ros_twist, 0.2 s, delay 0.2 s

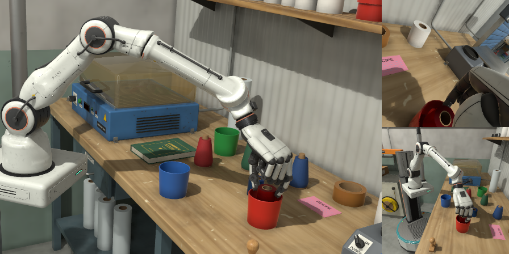R 822 31 111, 0 0 -100, 95 -31 0, 28, tips 20 32 176, 21 99 178, 9 64 89, -14 61 79, -31 60 72. Camera 899 -1310 715, -22 92 -31, 96 26 8

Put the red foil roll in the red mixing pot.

twist: {linear: {x: -0.001, y: -0.001, z: -0.003}, angular: {x: 0.00, y: 0.00, z: 0.00}}
gripper: {position: 0.013}
thumb: {thumb_x: 0.000, thumb_y: 0.000, thumb_z: 0.000}
index: {index_x: 0.000, index_y: 0.000, index_z: 0.000}
middle: {middle_x: 0.000, middle_y: 0.000, middle_z: 0.000}
ring: {ring_x: 0.000, ring_y: 0.000, ring_z: 0.000}
little: {little_x: 0.000, little_y: 0.000, little_z: 0.000}
